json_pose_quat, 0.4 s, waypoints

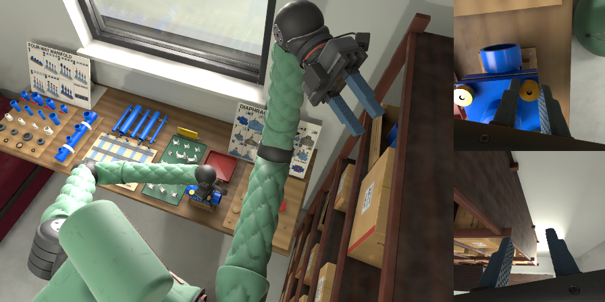R 422 -305 1091, -63 -76 -13, 4 -19 98, 40. L 582 99 115, 0 0 -100, -97 23 0, 24. Base. Camera 46 -250 1482, 49 23 -84, 44 -90 1
{"right": {"position": [0.422, -0.305, 1.091], "rotation": [0.602, 0.724, -0.200, -0.271], "gripper": 0.040}, "left": {"position": [0.582, 0.099, 0.115], "rotation": [0.000, -0.619, 0.786, 0.001], "gripper": 0.024}, "base": [0.000, 0.000, 0.000]}

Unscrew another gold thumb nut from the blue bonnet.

{"right": {"position": [0.423, -0.305, 1.091]}, "left": {"position": [0.581, 0.099, 0.115], "rotation": [-0.001, -0.615, 0.788, 0.000], "gripper": 0.039}}
